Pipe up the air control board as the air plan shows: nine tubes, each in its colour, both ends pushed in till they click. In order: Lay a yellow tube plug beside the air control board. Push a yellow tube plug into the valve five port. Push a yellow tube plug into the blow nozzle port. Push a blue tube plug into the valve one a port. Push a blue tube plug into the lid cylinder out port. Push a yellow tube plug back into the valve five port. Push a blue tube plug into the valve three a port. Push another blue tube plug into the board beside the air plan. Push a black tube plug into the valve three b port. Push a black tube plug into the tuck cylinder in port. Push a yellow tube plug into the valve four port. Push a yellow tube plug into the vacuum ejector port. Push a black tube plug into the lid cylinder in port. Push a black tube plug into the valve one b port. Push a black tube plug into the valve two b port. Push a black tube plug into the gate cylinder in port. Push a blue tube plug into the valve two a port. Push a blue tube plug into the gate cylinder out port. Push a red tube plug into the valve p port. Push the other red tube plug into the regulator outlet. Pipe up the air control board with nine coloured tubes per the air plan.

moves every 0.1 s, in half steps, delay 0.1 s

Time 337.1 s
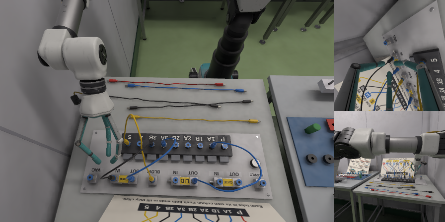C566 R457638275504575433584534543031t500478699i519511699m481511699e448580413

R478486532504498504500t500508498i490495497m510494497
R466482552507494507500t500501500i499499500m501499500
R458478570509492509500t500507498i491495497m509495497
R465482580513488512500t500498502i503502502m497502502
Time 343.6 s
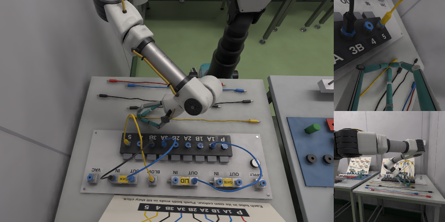C566 R478665319427568506473463589005t500491699i508504700m493504700e468579369

R502504504t500505500i495497500m505497500
Rt500505500i495497500m505496500
R500506504t500506500i498499499m506495499
R500506504t500506500m507495499
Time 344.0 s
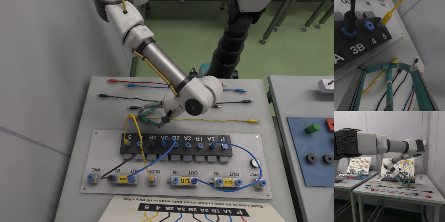C566 R478665319427568505473463589000t500494700i505503701m494505701e468579369

Rt500505498i493496497m507494496
Rt500510495i485490494m515489493
Rt500512495i484490493m516488492
Rt500513495i484489493m517487492
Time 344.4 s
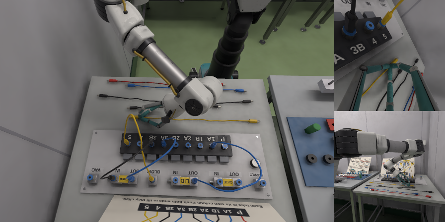C566 R478665319427568505473464589000t500495700i504503700m495505701e468579369

Rt500514495i482489492m519487491
Rt500515494i481488491m520486490
Rt500516493i480487490m521485489
R499496506t500517493i479487489m523485488
R502486504t500518493i477486489m524484488
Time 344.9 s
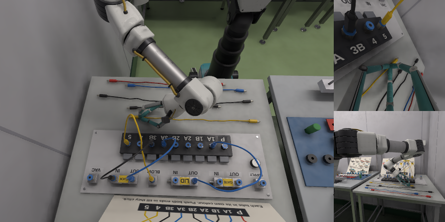C566 R478665319427568505473464589000t500495700i503503700m496505701e468579369

R502476504t500519492i476485487m524483487
R504468500t500517493i479487489m521485489
R506466501t500511496i487491494m514490494
R506466501m513490494e500480500
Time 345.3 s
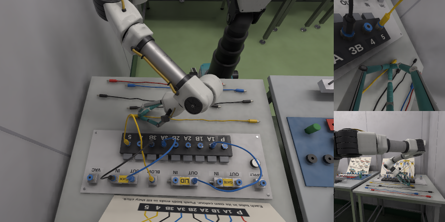C566 R478663319427568506473463589000t500496699i503503700m497504700e467578370

R506466501e500474500
R504466502t500511496e502472498
R504474502
R504484502
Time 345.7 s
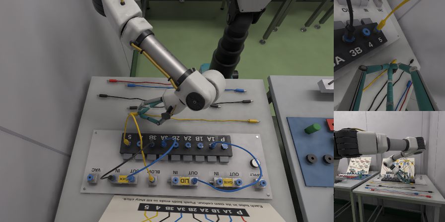C566 R479657319427568506473463589000t500495700i503503700m496505701e467573370

hold
hold
hold
R500490502496504498500
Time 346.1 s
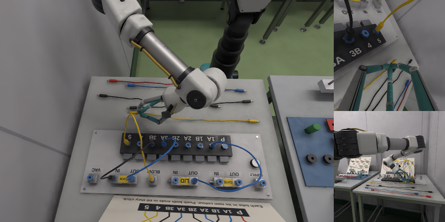C566 R479656319427568506473463589000t500495700i503503700m496505701e467573370

R500482504493508491500
R495470506488512484500
R493462505484516480500
R491456505481520476500
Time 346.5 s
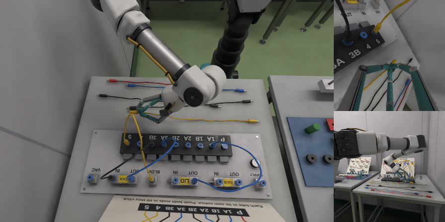C566 R478653320431572506475469592000t500495700i503503700m496505701e464571374

R491454505479522473500
R491454505477522471500
R491456505477522471500
R491460505479522471500
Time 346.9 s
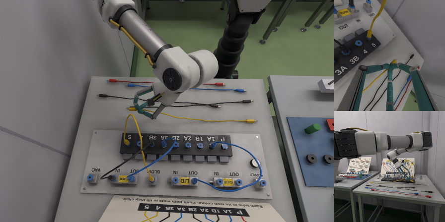C566 R477647320444583504483483597000t500495700i503503700m496505701e458570385

R492462503479522471500
R490468503479522473500
R487470505477522473500
R488472503477522471500
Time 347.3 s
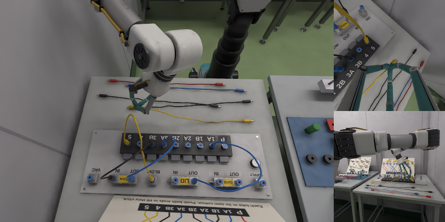C566 R476642320458591500494497600000t500495700i503503700m496505701e453570395

R484474500477522471500
R482474498477522471500
R480478496477522471500
R481478494477522471500
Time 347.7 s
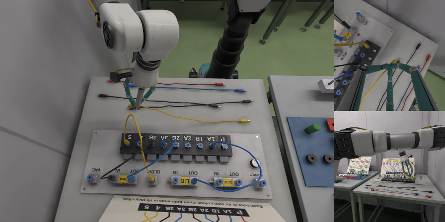C566 R475639319472596493506509599000t500495700i503503700m496505701e450571403

R479480492477522471500
R479480490477522471500
R479482488477522471500
R481486488477522471500
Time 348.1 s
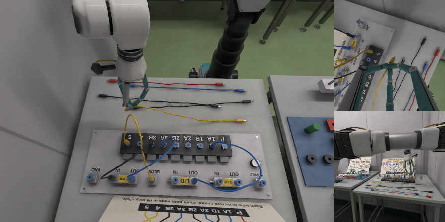C566 R471635317488598482523520595000t500495700i503503700m496505701e447574415

R483488486477522471500
R488490484477522471500
R492492481477522471500
R499494474477522471500
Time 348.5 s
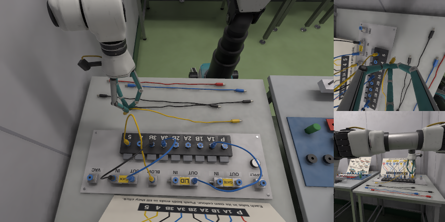C566 R469634314500596472536526589000t500495700i503503700m497505701e446575421

R508496463477522473500
R520498446477522473500
R530498433477522473500
R532504429482516478500
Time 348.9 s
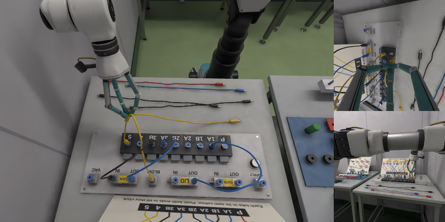C566 R471633305512590458554530579000t500495700i503503700m497505701e446576424

R528510433487510486500
R524514446
R519514462
R512510479
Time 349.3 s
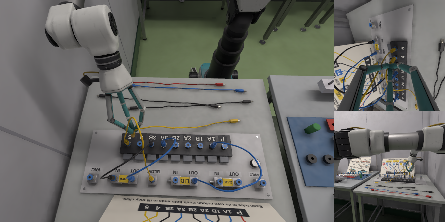C566 R476635294516586451561530573000t500495700i503503700m497505701e447575417

hold
hold
hold
hold
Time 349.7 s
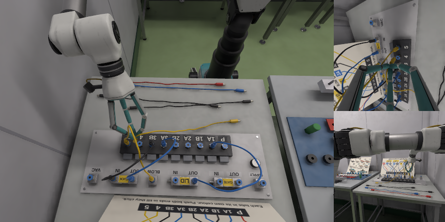C566 R477636292516586451561531573000t500495700i503503700m497505701e447575416

hold
R504498502500502500500
R504502502501506492500
R502506504500512486500
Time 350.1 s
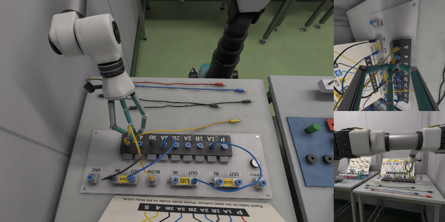C566 R477636292516586451561531573000t500495700i503503700m497505701e447575416

R502510504498516480500
R502512504499518478500
R502514504497520477500
R502512504497518477500
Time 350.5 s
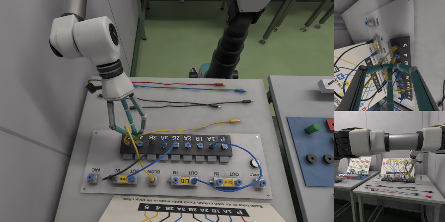C566 R477638292520584449569524568000t500495700i503503700m497505701e447576418

R501508506498514484500
hold
hold
hold
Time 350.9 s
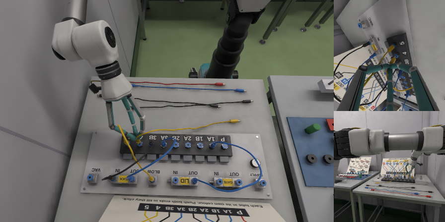C566 R477640292524581446577518561000t500495700i503503700m497505701e446576420

hold
hold
R504498500
hold
R504502500
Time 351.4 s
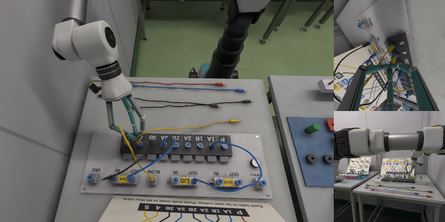C566 R477640292524581446577517561000t500495700i503503700m497505701e446576420

R502502502
R502504502
R502502502
R504502502
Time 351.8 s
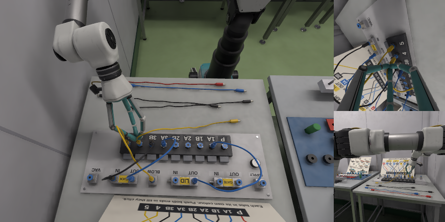C566 R477641292524581446577517561000t500495700i503503700m497505701e446576420

R504502502
R504502500
R504502500
R502504502
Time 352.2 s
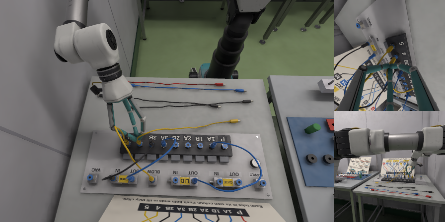C566 R477642292524581446577518561000t500495700i503503700m497505701e446577420

R502504502
R502504502
R502506502t500514495i485490493m516488492
R504506502t500516494i482489492m518486491
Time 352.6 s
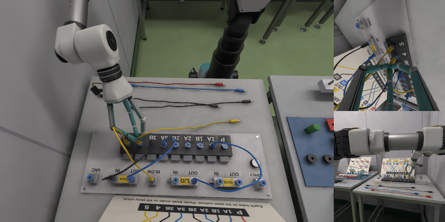C566 R477643292524581446577518561000t500495700i503503700m497505700e446577420

R502508502t500517493i480487490m521485489
R502494502t500519492i478486489m523484488
R502492502
hold
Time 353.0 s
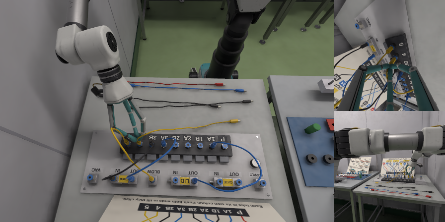C566 R477643292524581446577518561000t500495700i502502700m497505700e446577420

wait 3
R504496502t500514495i485490493m517487492
R504498502t500515494i484489492m518487491
R504500502
R502502502
R502502502
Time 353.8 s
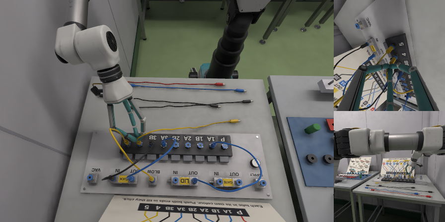C566 R477643292524581446577518561000t500494700i502502700m497505701e446577420

R502504502
R504506502t500517494i482488491m520486490
R504506502t500520492i478486489m523484488
R504508502t500522490i475484486m526482485
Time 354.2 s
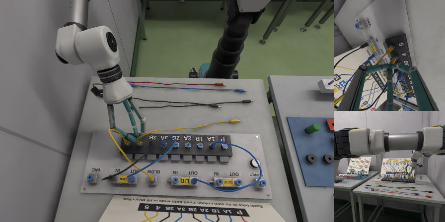C566 R477643292524581446577518561000t500495700i502502700m497505701e446577420

R504508502t500525489i472483484m529480483
R504510504t500527487i469481481m532478480
R502506502t500529487i466479479m534477479
R504504502t500523490i473483485m527481485
